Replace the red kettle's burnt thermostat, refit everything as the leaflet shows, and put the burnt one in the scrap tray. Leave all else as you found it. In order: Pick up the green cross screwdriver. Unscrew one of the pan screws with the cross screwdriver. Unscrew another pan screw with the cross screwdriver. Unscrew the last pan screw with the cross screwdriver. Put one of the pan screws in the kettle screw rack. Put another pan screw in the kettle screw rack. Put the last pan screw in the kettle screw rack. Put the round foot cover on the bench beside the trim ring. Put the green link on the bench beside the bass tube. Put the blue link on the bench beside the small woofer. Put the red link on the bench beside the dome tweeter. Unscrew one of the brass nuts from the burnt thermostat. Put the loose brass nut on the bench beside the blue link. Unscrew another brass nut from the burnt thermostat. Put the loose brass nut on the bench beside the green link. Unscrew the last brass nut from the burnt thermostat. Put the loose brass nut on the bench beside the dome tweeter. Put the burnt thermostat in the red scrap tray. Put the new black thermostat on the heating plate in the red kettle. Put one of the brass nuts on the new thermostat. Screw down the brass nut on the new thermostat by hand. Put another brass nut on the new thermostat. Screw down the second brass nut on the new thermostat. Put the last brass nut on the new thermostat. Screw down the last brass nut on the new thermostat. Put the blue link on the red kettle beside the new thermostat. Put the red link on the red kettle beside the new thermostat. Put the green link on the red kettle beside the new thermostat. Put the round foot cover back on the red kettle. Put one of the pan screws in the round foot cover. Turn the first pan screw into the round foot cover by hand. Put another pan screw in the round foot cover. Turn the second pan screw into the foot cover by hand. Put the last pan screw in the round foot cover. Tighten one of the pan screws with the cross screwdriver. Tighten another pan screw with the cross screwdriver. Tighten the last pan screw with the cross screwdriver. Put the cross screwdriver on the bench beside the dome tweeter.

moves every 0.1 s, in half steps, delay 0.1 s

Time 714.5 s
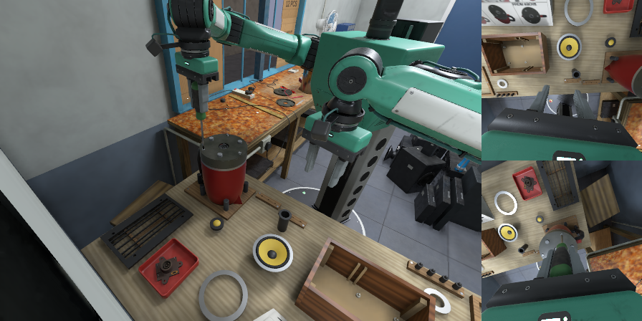C537 R480559387499600500432500573029e495521477 L552576341500600500437500577050e633540300

R499506506500576500500
R499506506500578500500e502498499
R499506506500578500500
R501506504500578500500
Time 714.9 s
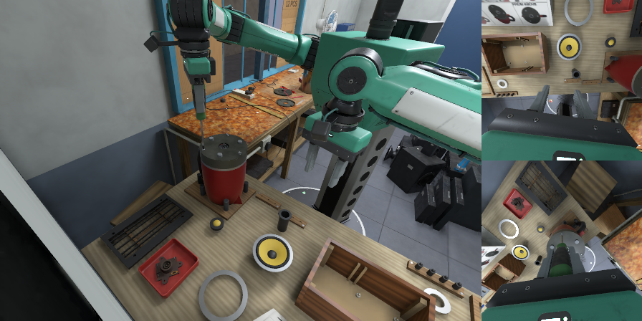C537 R480559387500600500481500598029e495520478 L552576341500600500437500577050e633540300

R501506504500578500500e502494499
R501506504500578500500
R501506504500578500500
R501506504500580500500e502496496
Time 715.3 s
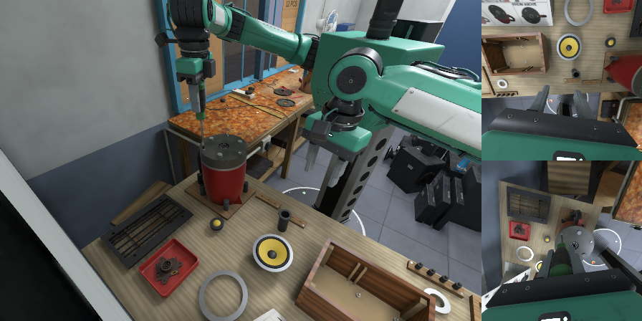C537 R480559387499600500538500593029e495518479 L552576341500600500437500577050e633540300

R501506504500580500500
R500498503500500500500
hold
hold
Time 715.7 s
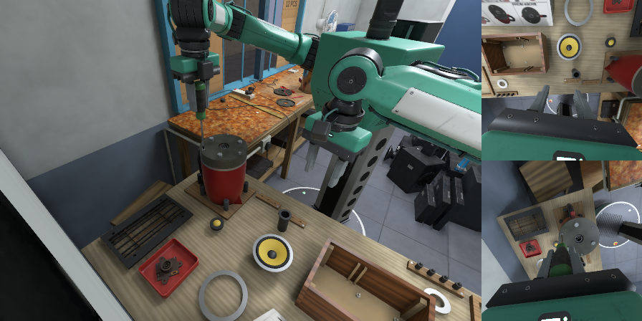C537 R480559387500600501557500582029e495518478 L552576341500600500437500577050e633540300

hold
hold
hold
R502498503498502501500
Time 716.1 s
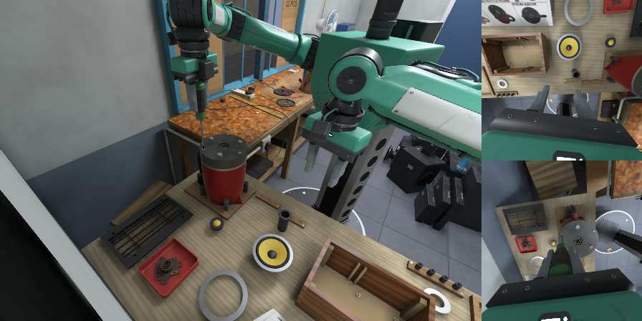C537 R480559387500600500557500582029e495518479 L552576341500600500437500577050e633540300

R502494503
R502478503
R505464503
R524468504e507482497
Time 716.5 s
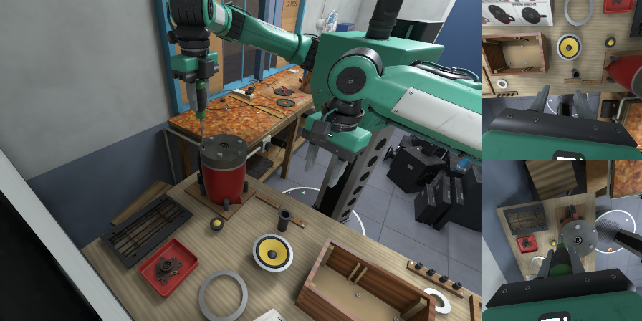C537 R480556388499600500558500582029e496516479 L552576341500600500437500577050e633540300

R540484502500494500500e506486498
R548492500500464500500e502498496
R550496498500430500500e499506493
R550500498500414500500e499510493
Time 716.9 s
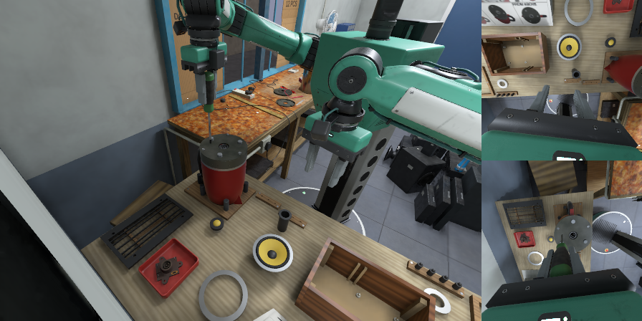C537 R489553387499600500541501591029e496514479 L552575341500600500437500577050e633540300

R552498497500412500500e500512490
R553498499500412500500e500512490
R553498499500412500500e500510490
R551500500502412499500e500514487
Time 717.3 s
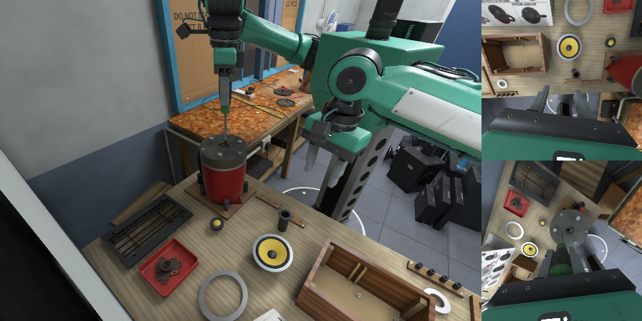C537 R500553386499600499475500597029e496516478 L552576341500600500437500577050e633540300

R546502499502414499500e502512483
R530508496500414500500e500518487
R516510498500418500500e498520491
R507506502499448498500
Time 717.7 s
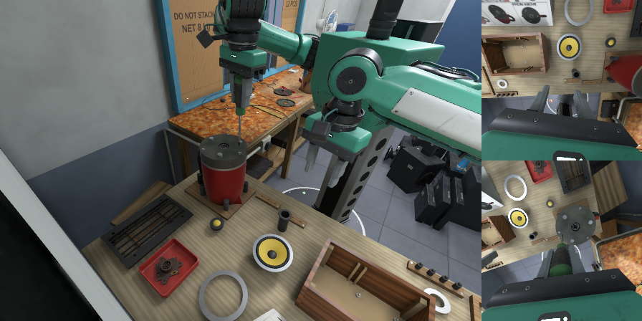C537 R508554385499600500421500561029e496519475 L552576341500600500437500577050e633540300

hold
hold
hold
hold
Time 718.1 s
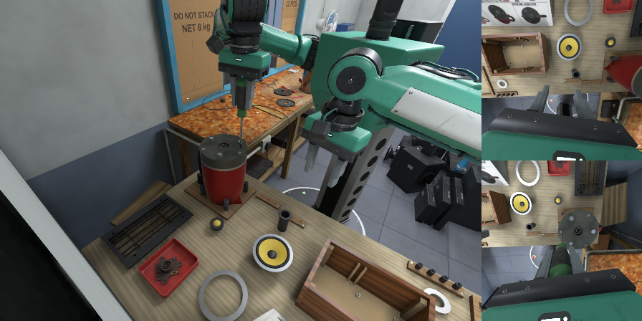C537 R508555385500600499413500549029e496520475 L552576341500600500437500577050e633540300

hold
R501498502
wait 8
R499502496
R497508490
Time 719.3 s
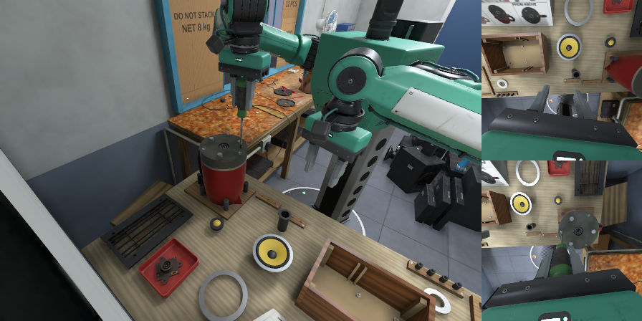C537 R508555384500600499413500549029e496520475 L552576341500600500437500577050e633540300

R498508494501498502500
R500502500
R501500502
R502504503
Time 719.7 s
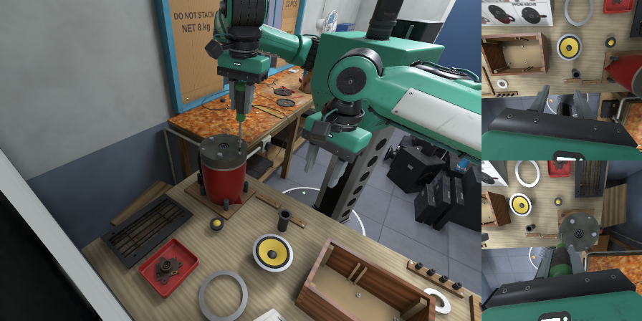C537 R508557382499600500412499548029e496521473 L552576341500600500437500577050e633540300

R502506503
R501506502
R501506502
R500506503
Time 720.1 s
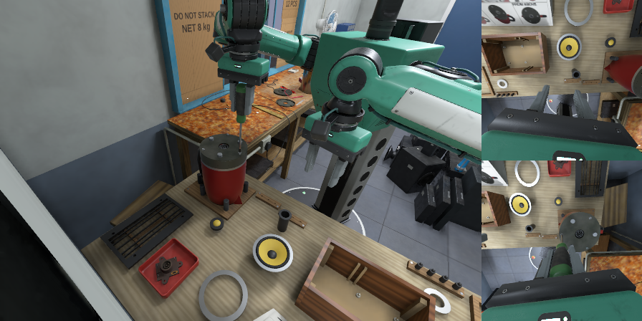C537 R508558382499600500412499548029e496521473 L552575341500600500437500577050e633540300

R498508501
hold
hold
hold
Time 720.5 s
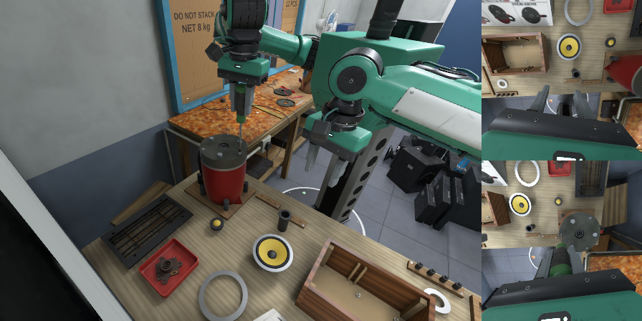C537 R508558382500600500412500548029e496521473 L552576341500600500437500577050e633540300

R500508503497544500500
R498508504497588500500e499492506
R498508504497602500500e501486507
R500508503498604501500e501490504
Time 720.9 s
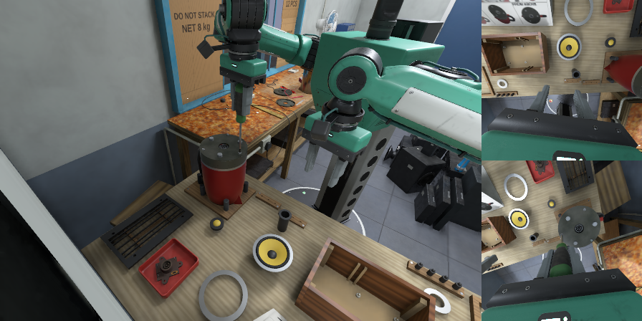C537 R507558383500600500448500585029e497519474 L552576341500600500437500577050e633540300

R501508504500604500500e501494502
R501508504500606500500e502490503
R501506504498604501500e502488506
R502506506498604501500
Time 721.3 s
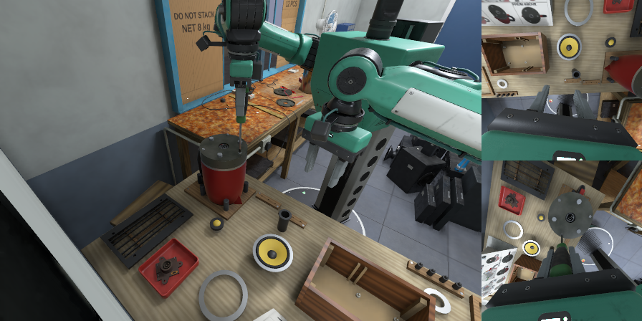C537 R507558383500600500523500597029e497516475 L552576341500600500437500577050e633540300

R502506506497604500500e502486506
R502506506499604498500
R501506504500604500500
R502506503500606500500e507484499
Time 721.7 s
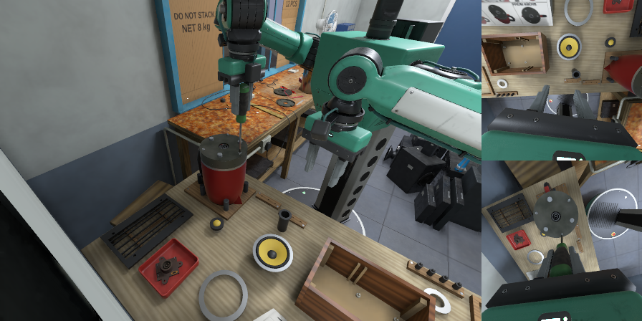C537 R508558384500600500585501552029e498512476 L552576341500600500437500577050e633540300

R502506503500604500500
R504506505500604500500e508480501
R502506503499604498500
R504506502500606500500e510480500
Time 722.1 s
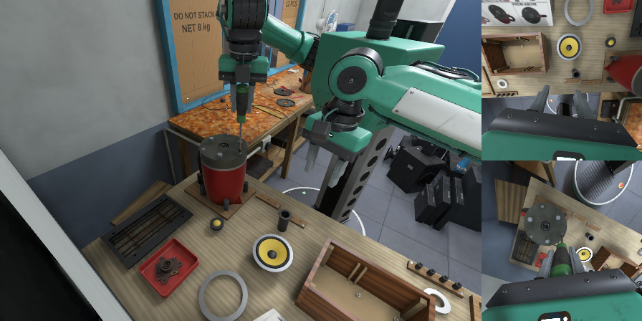C537 R508558384500600500597500477029e500507477 L552576341500600500437500577050e633540300

R504506502500604500500
R503506500500604500500e513478497
R503506500500604500500
R503506500500604500500e515478496
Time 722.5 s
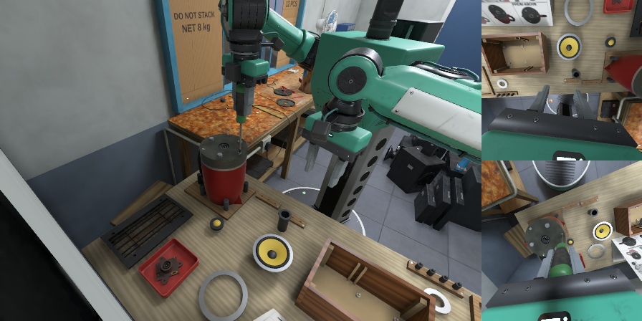C537 R509558384500600500552500414029e503502477 L552576341500600500437500577050e633540300

R501504502500604500500
R500504500499606498500e516476495
R500504500500604500500
R502504499498596501500
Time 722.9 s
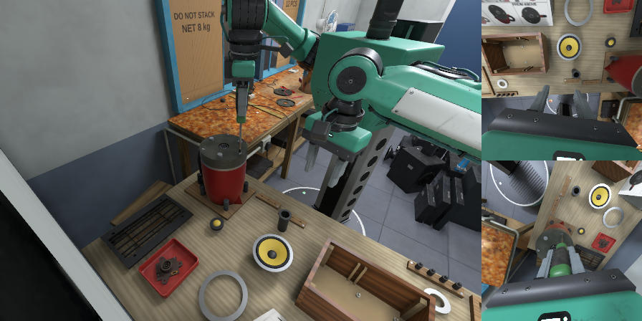C537 R509558383500600500476500403029e507496476 L552576341500600500437500577050e633540300

R501498502498560501500e513484494
R501492504498522501500
R501490504
R501490504500494500500
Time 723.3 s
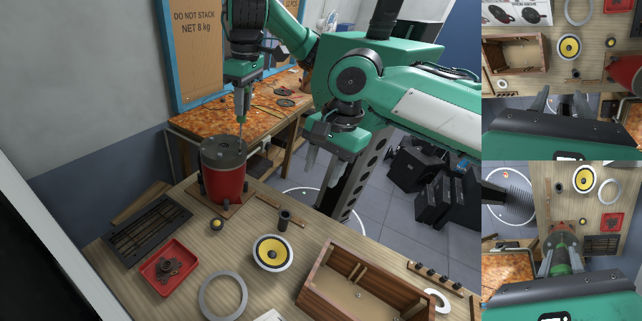C537 R509557383499600500451499413029e509493476 L552576341500600500437500577050e633540300

R502492506500456500500
R502496506500418500500e482526499
R501500504500400500500
R501500504500398500500e482532497
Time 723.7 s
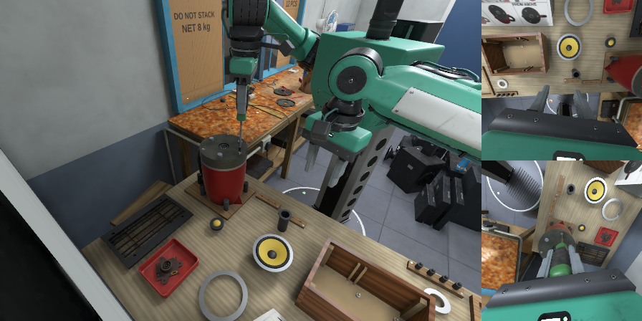C537 R509557383500600500501500400029e505497477 L552575341500600500437500577050e633540300

R499500506500398500500
R499498506501396502500e485530497
R499498506501396502500
R501498504500398500500e488526494
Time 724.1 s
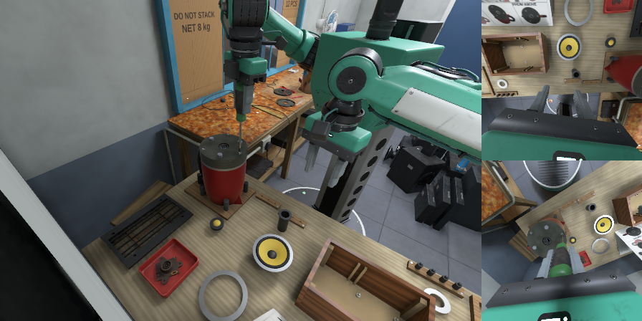C537 R508557384499600500572500430029e502503477 L552576341500600500437500577050e633540300

R500500503500398500500
R500498503500398500500e489526493
R500498503501396502500
R500496503500396500500e492524493
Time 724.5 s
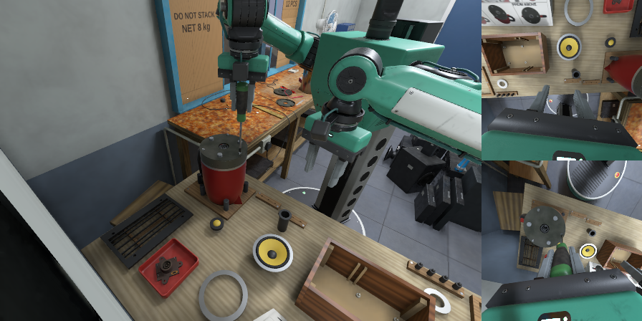C537 R508557384500600500600500501029e499508477 L552576341500600500437500577050e633540300

R498498504500398500500
R498498504500398500500e493522495
R498498501501396502500
R500498500498396501500e495520491
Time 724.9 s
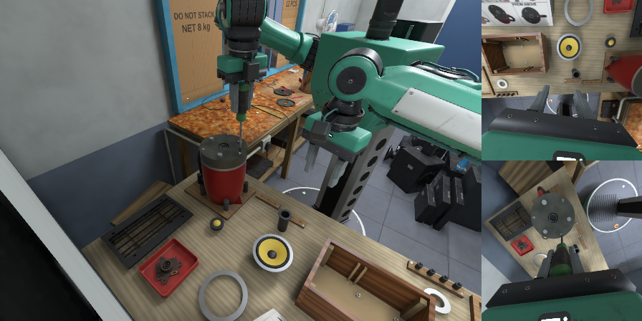C537 R507557384500600500570500572029e498513476 L552576341500600500437500577050e633540300

R500500500498398501500
R500498500500396500500
R502498499500396500500e498516488
R504498499500396500500
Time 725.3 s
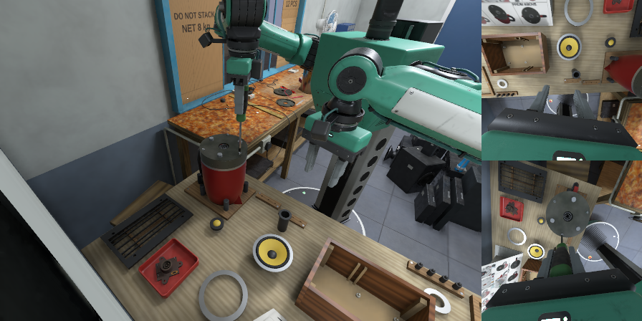C537 R507557383500600500499500600029e497517475 L552576341500600500437500577050e633540300

R504498502500398503500
R504500502498398501500e497520490
R504500502500398500500
R502498503500404500500e499512493
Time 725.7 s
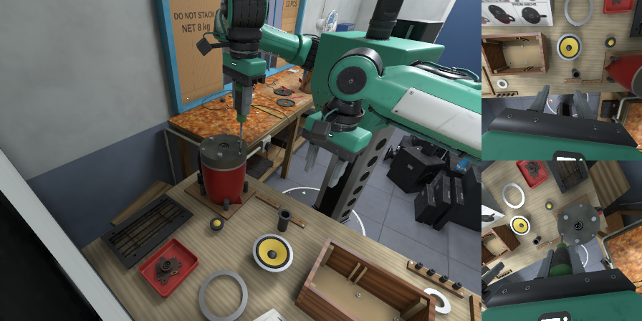C537 R508557383500600500429500570029e496521473 L552576341500600500437500577050e633540300

R502502503500440500500
R500504503500480500500
R500506503
R501508502
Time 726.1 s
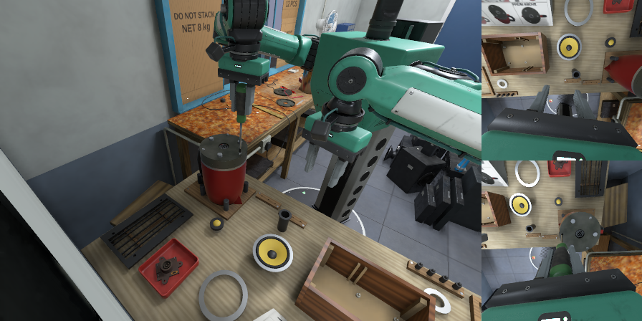C537 R508558383499600500413500549029e496522473 L552576341500600500437500577050e633540300

hold
hold
hold
R500506503499544498500
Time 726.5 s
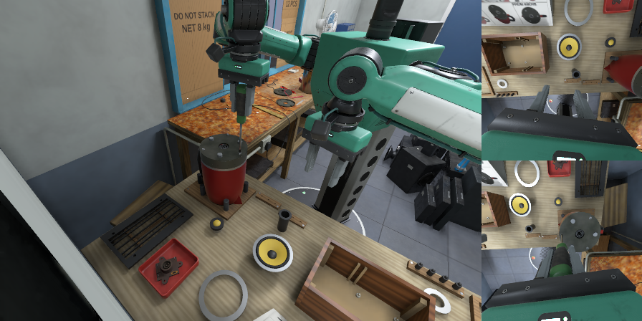C537 R508558382499600500413499549029e496522473 L552576341500600500437500577050e633540300

R498506504499588498500e500494503
R497506505499604498500
R499504506499604498500
R499504506500606500500e502488503
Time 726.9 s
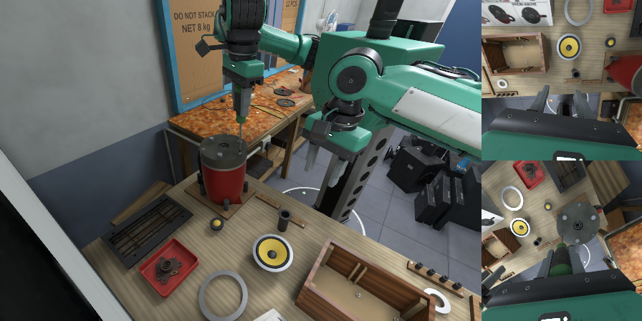C537 R507558383500600499466500594029e496520474 L552576341500600500437500577050e633540300

R501504504500604500500
R502504506500604500500e504486505
R501504507500606500500
R499504506499606498500e504484505
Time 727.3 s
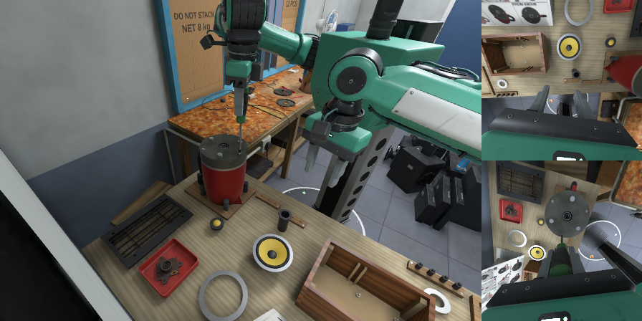C537 R507558384500600499542501591029e497516476 L552576341500600500437500577050e633540300

R501504504500606500500
R502504506500606500500
R504504505500606500500e506484501
R502504503500604500500
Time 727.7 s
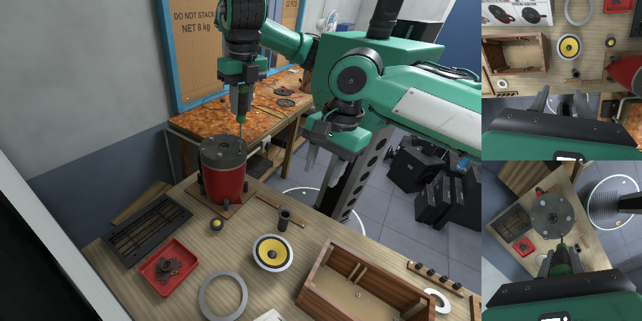C537 R508558384500600500594500535029e498512477 L552576341500600500437500577050e633540300

R502504503500604500500e508480501
R502504503500604500500
R502504503500606500500e510480500
R502504503500606500500
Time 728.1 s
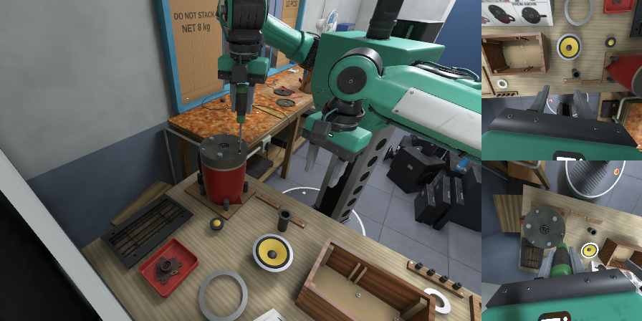C537 R508558384500600500591500458029e500507477 L552576341500600500437500577050e633540300

R502502503500606500500e512478498
R501502502500606500500
R503502500500604500500e515476493
R503504500500604500500
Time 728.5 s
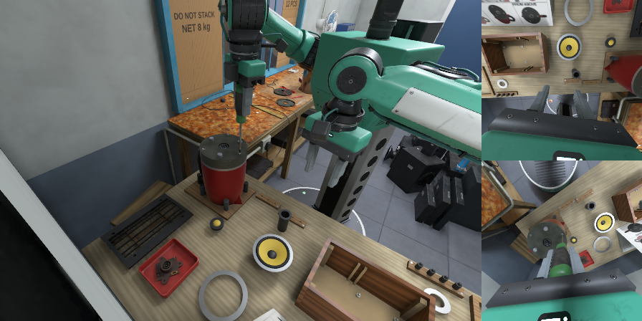C537 R509558384500600500535500406029e503501477 L552576341500600500437500577050e633540300

R503504500500604500500e518474493
R501504502500604500500
R501504502500598500500
R501498502500562500500
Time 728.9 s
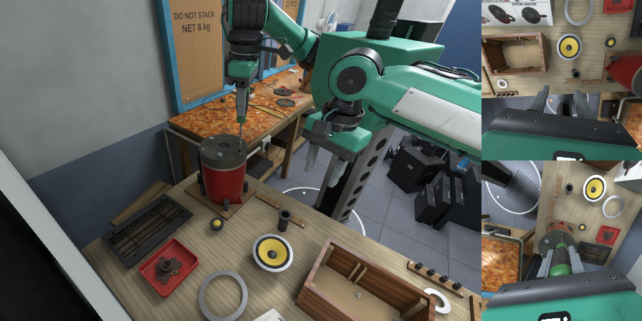C537 R509558383500600499460499408029e506496477 L552576341500600500437500577050e633540300

R502494503
R501490504500504500500
R499490506500494500500e502498496
R499494506500456500500e495510497
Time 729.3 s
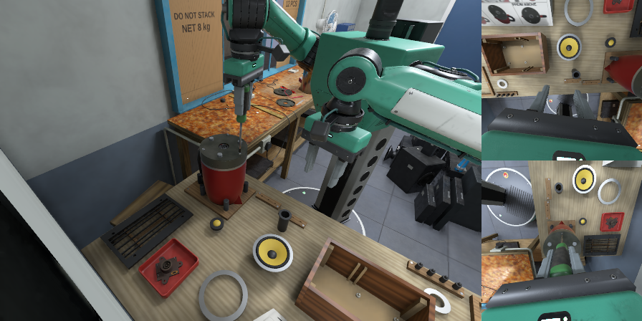C537 R509557383500600500453500412029e507494477 L552576341500600500437500577050e633540300

R501496504500416500500
R501498504500402500500e482530499
R499498506500400500500
R499498506501398502500e485530497
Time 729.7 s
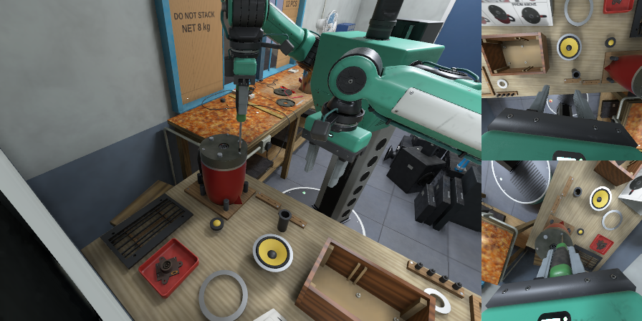C537 R509557384500600500520500402029e504500477 L552576341500600500437500577050e633540300

R499498506500396500500
R501496504500396500500e486528496
R498498504500396500500
R500498503501396502500e491526495
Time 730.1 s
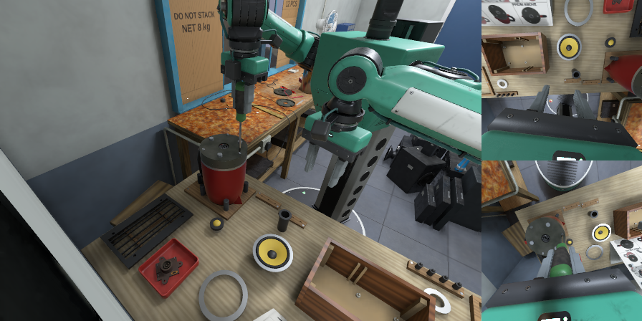C537 R508557384500600500584500445029e500506477 L552576341500600500437500577050e633540300

R500500503501398502500
R500498503500398500500e492524493
R498498504500396500500
R497498502500398500500e493522495
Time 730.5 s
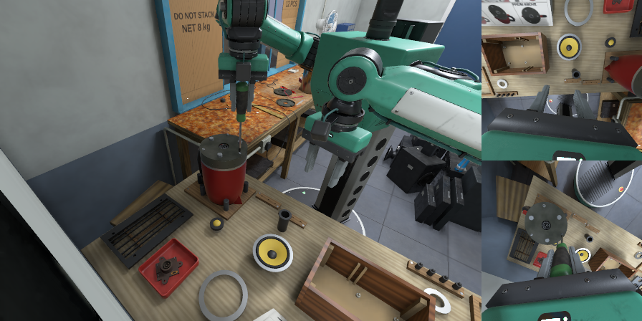C537 R508557384500600500598500521029e498511477 L552576341500600500437500577050e633540300

R498500501500398500500
R500498500500398500500e495520494
R500500500498396501500
R501498502498396501500
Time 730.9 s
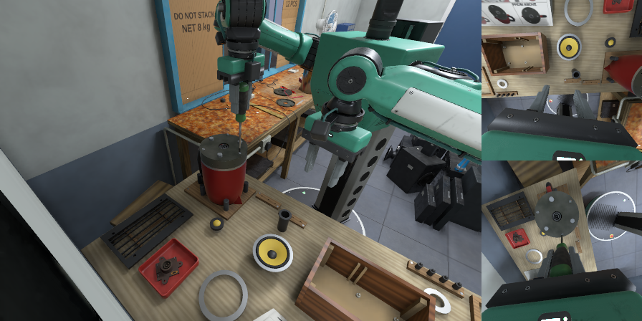C537 R507557383500600500555500584029e497515476 L552576341500600500437500577050e633540300

R501498502501398502500e498518491
R501498502501398502500
R503498500500396500500e498516491
R503498500500396500500
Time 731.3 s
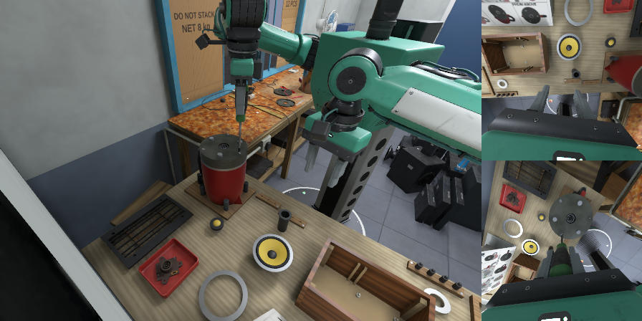C537 R507557383500600500480500598029e496519474 L552576341500600500437500577050e633540300

R501498502500398500500e499514493
R504498502500396500500
R504498502500404500500
R504502502500440500500
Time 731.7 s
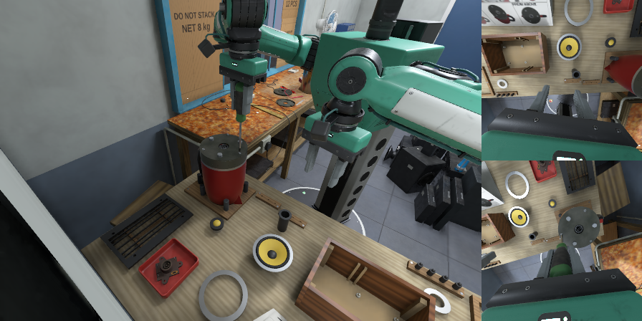C537 R508557383500600500418500557029e496522473 L552576341500600500437500577050e633540300

R501506502e500502497
R500506503
R501504504
hold
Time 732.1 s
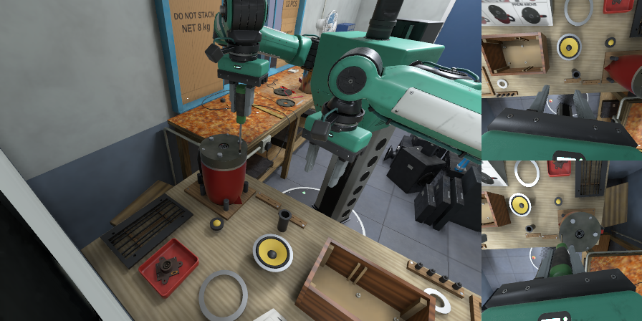C537 R508558383500600500413500549029e496522473 L552576341500600500437500577050e633540300

R500504503500500500500
hold
hold
R501504504500544500500
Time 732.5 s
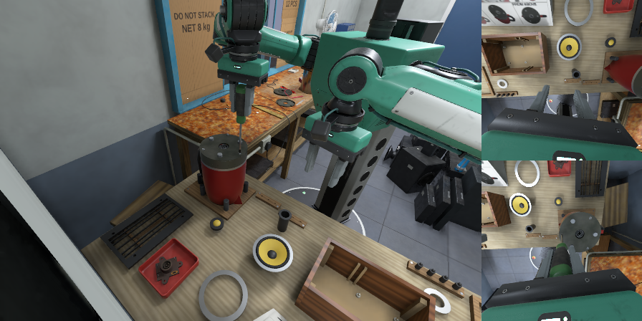C537 R508558383500600500413500549029e496522473 L552576341500600500437500577050e633540300

R499506506500588500500
R499506506500602500500e501492504
R498506504500604500500
R498506504500606500500e502488503
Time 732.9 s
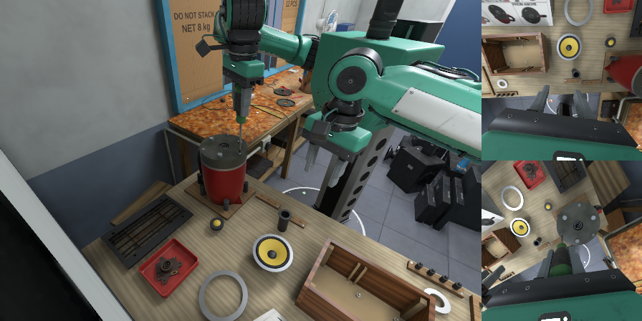C537 R507558383500600499465500594029e496520474 L552576341500600500437500577050e633540300

R501506504500606500500
R501506504500606500500e502488503
R501504504500604500500
R502504506500604500500e504486505
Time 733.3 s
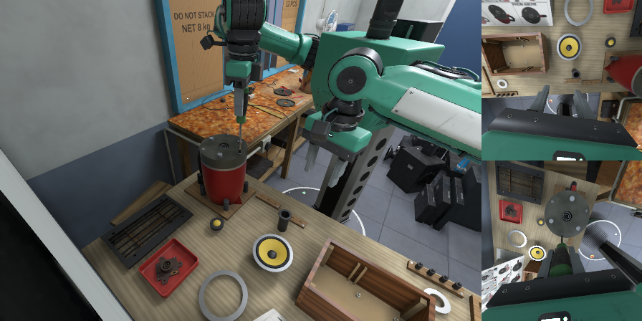C537 R507558384500600500542500591029e497517475 L552576341500600500437500577050e633540300

R502504506500606500500
R502504503500606500500e506486501
R502504503500604500500
R504504505500604500500e507482502
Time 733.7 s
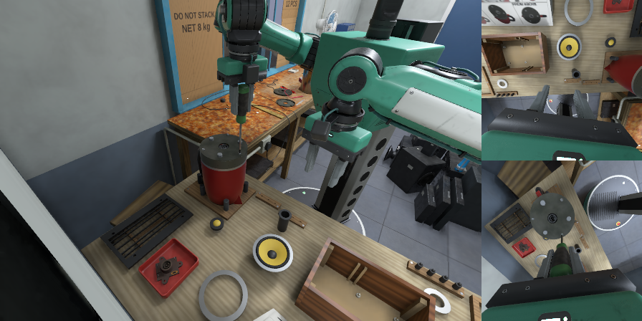C537 R508558384500600500594500535029e498513476 L552576341500600500437500577050e633540300

R504504505497606500500
R504504505499606498500e507482502
R502504503500606500500
R504504502500604500500e510480497
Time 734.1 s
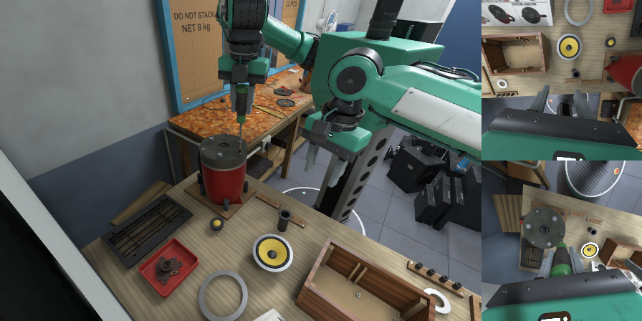C537 R508558384500600499591500458029e500508477 L552576341500600500437500577050e633540300

R504506502500604500500
R504506502500604500500e512480496
R502506503499604498500
R501506502499606498500e513478494
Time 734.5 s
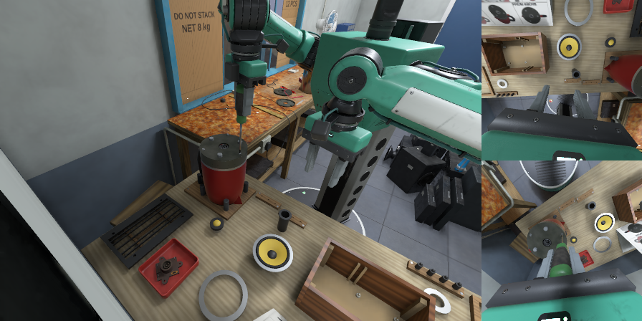C537 R509558384499600499535499406029e502503478 L552576341500600500437500577050e633540300

R503506500502606499500
R503506500502604499500e517476489
R503506500500598500500
R502500503500562500500
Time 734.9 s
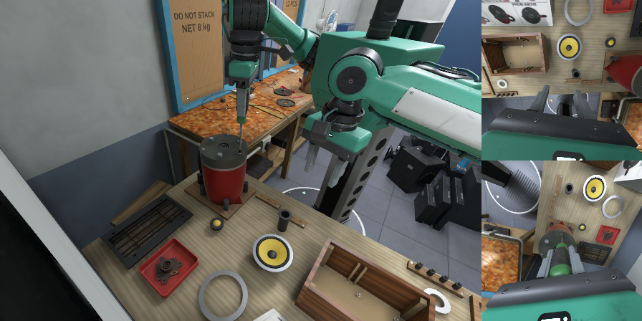C537 R509558383499600499460499408029e506497477 L552576341500600500437500577050e633540300

R501494504
R501492504
R502490503502494499500
R502494503500458500500e495512494
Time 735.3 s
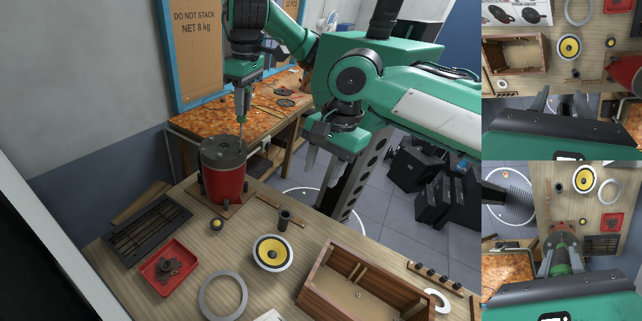C537 R509558383500600500453500412029e506496477 L552576341500600500437500577050e633540300

R502498503500418500500
R501500504500400500500e483530498
R498500507500398500500
R498498507500398500500e484528500
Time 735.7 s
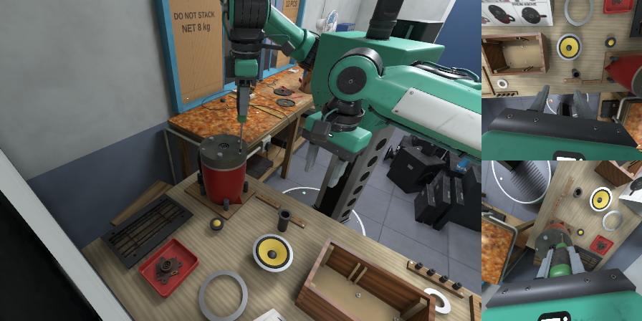C537 R509558383500600500520500402029e503501477 L552576341500600500437500577050e633540300

R501496507500396500500
R501498504500398500500
R498500504501398502500e489526496
R497498505501396502500
